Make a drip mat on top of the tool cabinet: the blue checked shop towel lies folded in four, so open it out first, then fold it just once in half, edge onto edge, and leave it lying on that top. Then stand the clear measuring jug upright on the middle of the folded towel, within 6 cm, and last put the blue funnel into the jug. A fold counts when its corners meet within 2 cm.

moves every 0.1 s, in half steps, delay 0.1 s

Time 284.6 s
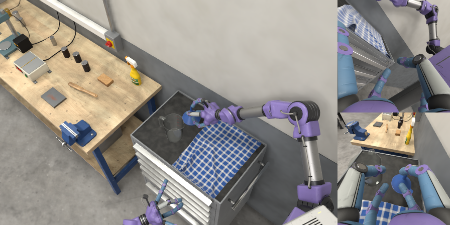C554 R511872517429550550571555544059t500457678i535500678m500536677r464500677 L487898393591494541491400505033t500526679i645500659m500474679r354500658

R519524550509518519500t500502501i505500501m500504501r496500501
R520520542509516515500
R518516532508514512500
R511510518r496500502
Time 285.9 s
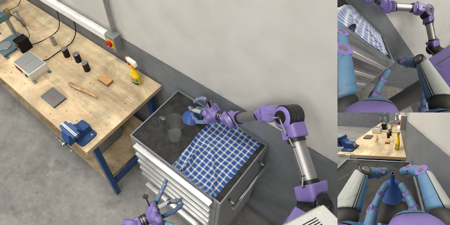C554 R511883532428535560565564541049t500466679i535500679m500535679r465500679 L487898393591494541491400505033t500526679i645500659m500474679r354500658

R490522508499496502500t500507497i489500496m500490496r511500496
R490520507499496502500t500499501i500500501m500501501r500500501
R493512506i504500502r496500502
R497506501500498500500
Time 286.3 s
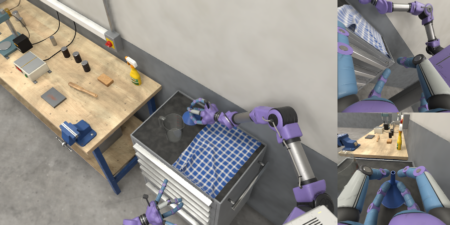C554 R509888534426534558563565543037t500471677i527500676m500528676r473500676 L487898393591494541491400505033t500526679i645500659m500474679r354500658

hold
hold
Rt500506500i495500500m500495500r505500500
hold
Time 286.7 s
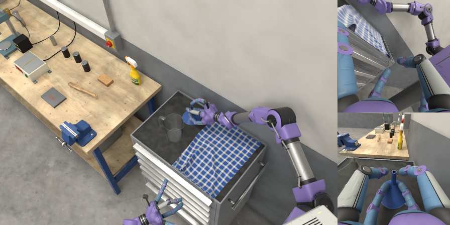C554 R508889534425534557563565543048t500466679i533500679m500534679r467500679 L487898393591494541491400505033t500526679i645500659m500474679r354500658

Rt500506500i495500500m500494500r506500500
Rt500506500i495500500m500494500r506500500
Rt500506500i495500500m500495500r506500500
Rt500506500i494500500m500494500r506500500
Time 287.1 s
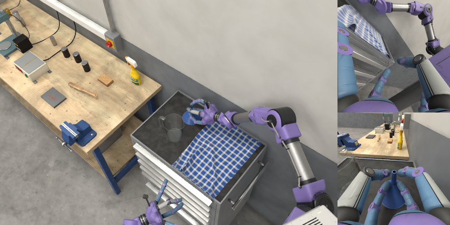C554 R508889534425534557563565543033t500475679i527500679m500527679r474500679 L487898393591494541491400505033t500526679i645500659m500474679r354500658

Rt500506500i494500500m500494500r506500500
Rt500506499i494500499m500494499r506500499
Rt500503498m500495497r505500497
Rt500507496i489499494m500489494r511501494
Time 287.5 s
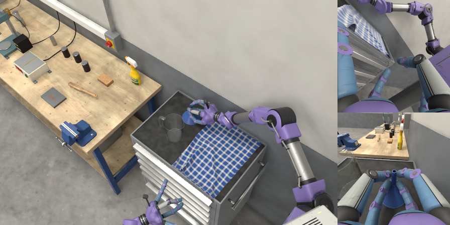C554 R508889534425534557563565543024t500479680i523500680m500523680r478500680 L487898393591494541491400505033t500526679i645500659m500474679r354500658

Rt500511493i483499490m499483490r516501491
Rt500512493i482499489m498482490r517502491
Rm497484491r515502491
Ri484496491m496485492r513504492
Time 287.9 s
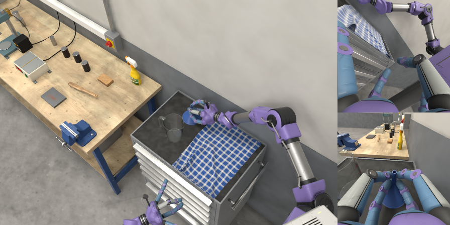C554 R508889534425534557563565543018t500482678i520503678m503519677r482497677 L487898393591494541491400505033t500526679i645500659m500474679r354500658

Rr512505494
Ri485494492m495486493r511506494
hold
R500496500
R504478502500502500500i485493492m494486493r512507494
R507456503500504500500
R508432501
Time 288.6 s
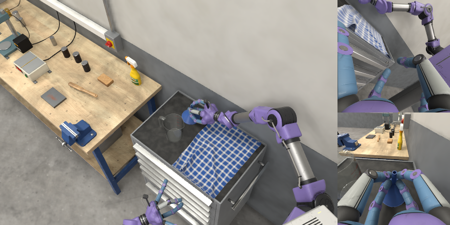C554 R509887534426534557563565543018t500482678i520503677m503520678r482497677 L486898393591494541491400505033t500526679i645500659m500474679r354500658

R506418496499502497500i485491492m493486492r513507493
R500410489501500498500
R495410482502498501500
R488412479503496503500t501510494i485490492r513509493
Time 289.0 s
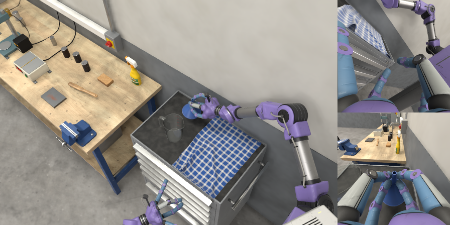C554 R510871533427535559564564542018t500482678i520502677m502520678r482498677 L487898393591494541491400505033t500526679i645500659m500474679r354500658

R483412479506494505500 L500498500
R479412478507494508500 L498490504
R477416474508492510500 L494482508
R476416471509492515500t501510494i485489491m492486492r512509493 L492470514498500499500
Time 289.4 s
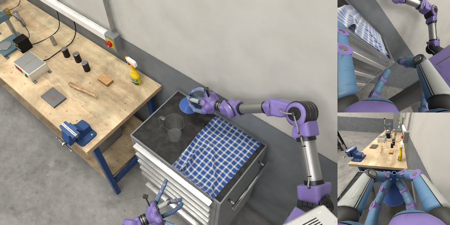C554 R507852529424530558561565546018t500482678i520502678m502520678r482498677 L486898393591494541491400505033t500526679i645500659m500474679r354500658

R474420471507490519500 L489464515
R473428468505488524500 L488458517498500499500
R472442465500486529500 L487454518
R474460466497486531500t501511495m491486492r512510493 L489450519499500497500
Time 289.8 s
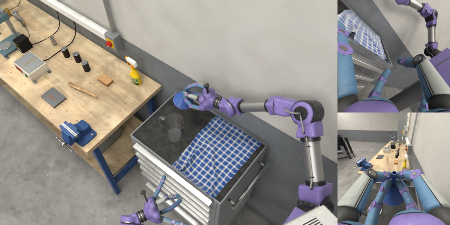C554 R501835522417517554549569553019t500481678i520501677m502520678r482498677 L484890396591494540491401506033t500526679i645500659m500474679r354500658

R478472466493484530500 L489450519
R481484465489480528500 L488452517499500497500
R484492462488478526500 L488450517
R484498458487476523500 L490450517498502499500
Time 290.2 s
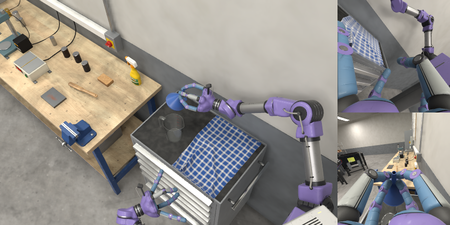C554 R496828516411503545530579554019t500481678i520501678m502520678r482498678 L482881400591493540490401506033t500526679i645500659m500474679r354500658

R486500454486474522500 L493450516496502498500
R489504451483472519500t501511494m490486492r513511493 L493448515
R493508448481472518500 L492450514499500497500
R494508445482470516500t501511494i486489492m489486492 L493448515499500497500
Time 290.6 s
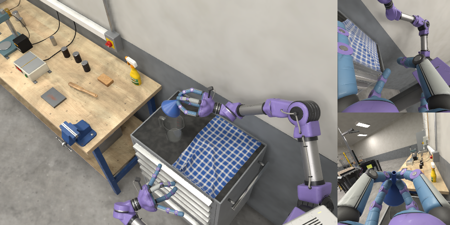C554 R493827504404491527505588547019t500481678i520501677m502520678r482498678 L480869403592493539489401509033t500526679i645500659m500474679r354500658

R495508443483468514500t501511494 L493450515
R500506443482468511500t501511494 L494448513498500499500
R501506439481468509500t501511494 L495448511499502497500
R504506438481468507500t501511494 L497448512499502497500
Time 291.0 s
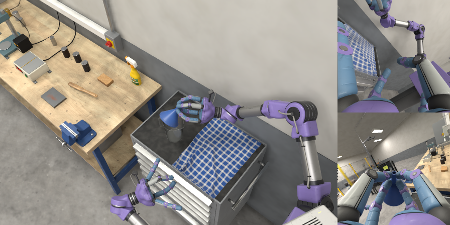C554 R492828493402485510489593535019t500481678i520501678m502520678r481498678 L479859406592492539487401509033t500526679i645500659m500474679r354500658

R506504437482466505500t501511494 L497448512
R511504437483466503500t501511494 L498448510496500498500
R512504435483466503500t501511494 L498448510
R514504436484466502500t501511493 L499446508499502497500
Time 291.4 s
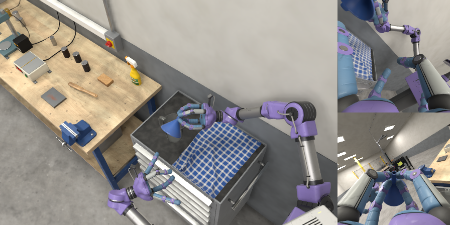C554 R493829479402480490479596518019t500481678i519501678m502520678r481498678 L478848408592491538486402511033t500526679i645500659m500474679r354500658

R516502435483466499500t501511493 L499448508499502497500
R522502437484466497500t501511494 L501450507
R523502440486466498500t502511494 L501456507498500499500
R520502450488470497500t502511494 L501462507498502499500
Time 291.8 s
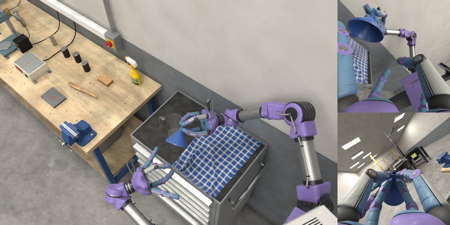C554 R497830463408478467477597498019t500482678i519501677m502520678r481499678 L478836410592491537485402513033t500526679i645500659m500474679r354500658

R515502461490478498500t502511494 L500472504
R510500478496488498500t502511494 L502484501
Rt502511494
R500500500500498500500t502511494
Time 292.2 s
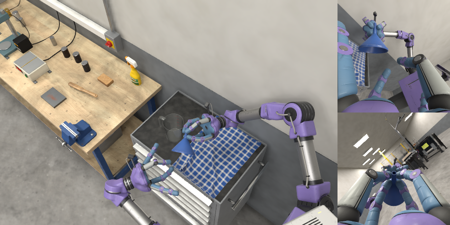C554 R501830454414477454480597488019t500481678i519501677m502520678r481499678 L478830411593491536485402514033t500526679i645500659m500474679r354500658

Rt502511494r513511492
Rt502511494
Rt502511494 L501500503498500499500t500502500m500498500
Rt502511494 L510496518
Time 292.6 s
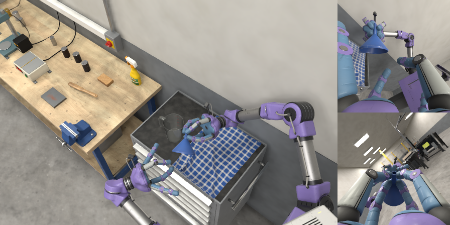C554 R501830454414477453481597488019t500482678i519501678m502520678r481499678 L478830411593491536485402514033t500526679i645500659m500474679r354500658

Rt502511494 L520492533498502499500t500501500
Rt502511494 L529492544
Rt502511494 L529492544497500501500
Rt502511494 L527492543498500504500
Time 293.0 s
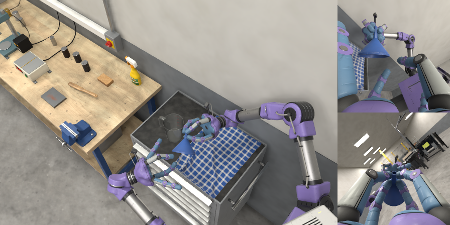C554 R501830454414477454481597488019t500482678i519501678m502520678r481499677 L483828418593491535484402515036t500528679i645500659m500472679r354500658

Rt502511494 L524494539498500505500
Rt502511494 L519498535498498505500
Rt502511494 L517502530
Rt502511494 L514502526498496505500
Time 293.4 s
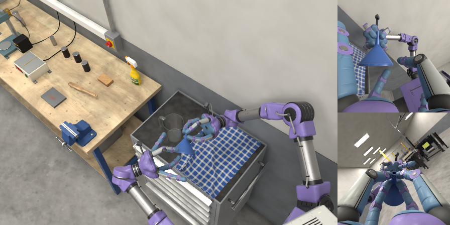C554 R501830454414477454481597488019t500482678i519501678m502520678r481499677 L487828426593494535487402517036t500528679i645500659m500472679r354500658

Rt502511494 L516502527498496505500
Rt502511494 L514502526498496505500
Rt502511494 L513504524498498505500
Rt502511494 L507502514
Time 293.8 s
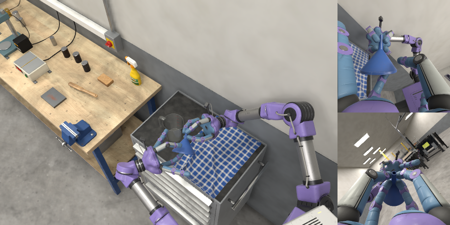C554 R501830454414477454481597488019t500482678i519501678m502520678r481499677 L491828432593498537490402518036t500528679i645500659m500472679r354500658

Rt502511494
Rt502511494 L499500502
Rt502511494
Rt502512494
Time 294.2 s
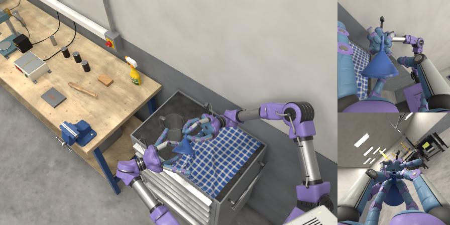C554 R501830454414477454481597488019t500482678i519501678m502520678r481499677 L491828433593499537491402519036t500528679i645500659m500472679r354500658

Rt502512494 Lt500496500m500505500
Rt502511494
Rt502511494 Lt500495500m500505500
Rt502511494 Lt500495500m500505500
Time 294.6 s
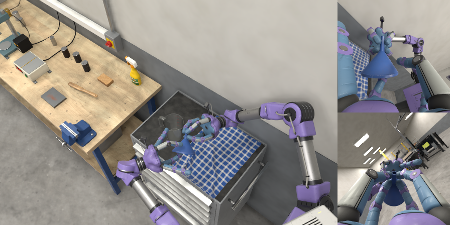C554 R501830454414477454481597488019t500482678i520501678m502520678r481499677 L491828433593499538491402519029t500524679i645500659m500476679r354500658

Rt502512494 Lm500505500
Rt502512494 Lt500495500m500505500
Rt502512494 Lt500495500m500506500
Rt502512493 Lt500495500m500506500
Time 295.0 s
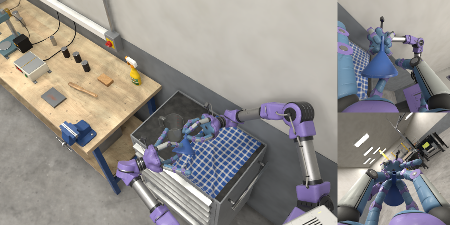C554 R501830454414477454481597488019t500482678i520502678m502520678r481499677 L491828433593499538491402519018t500519679i645500659m500481679r354500658

Rt502512493 Lt500495500m500506499
Rt502512493 Lt500495500m500506499
Rt502511493 Lt500495500m500506500
Rt502511494 Lt500495500m500501500
